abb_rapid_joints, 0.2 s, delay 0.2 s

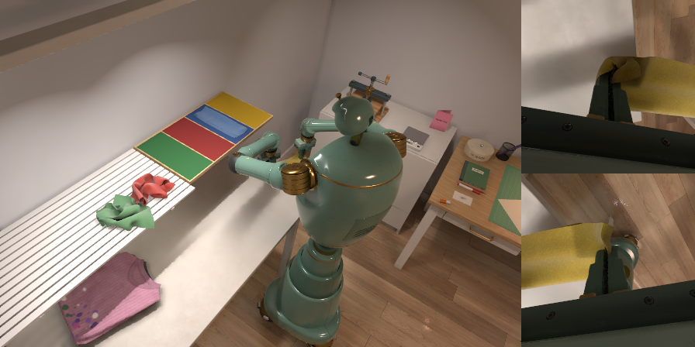R joints 67 29 -85 85 98 -91 81, 475 -133 951, 0 8 -100, 4 -100 -8, 3. L joints 69 24 -89 87 92 -89 94, 468 81 952, 8 -7 -99, 4 -100 7, 3. Torso joints 458. Base. Camera -709 864 2302, 60 -38 -70, -46 -88 8
T_ROB_R: MoveAbsJ [67.0,29.3,-85.0,85.0,98.2,-91.5,81.1], vmax, fine, tool0;
T_ROB_R: g_MoveTo 3.5;
T_ROB_L: MoveAbsJ [68.6,23.9,-89.1,87.4,92.2,-89.1,94.2], vmax, fine, tool0;
T_ROB_L: g_MoveTo 3.1;
Set_torso [458.4];
Set_base [0.0,0.0,0.0];

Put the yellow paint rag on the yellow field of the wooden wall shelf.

T_ROB_R: MoveAbsJ [67.1,29.1,-85.2,85.2,98.1,-91.7,81.7], vmax, fine, tool0;
T_ROB_R: g_MoveTo 5.0;
T_ROB_L: MoveAbsJ [68.5,24.4,-89.1,88.0,92.0,-88.9,94.2], vmax, fine, tool0;
T_ROB_L: g_MoveTo 1.2;
Set_base [16.3,-40.1,-8.7];
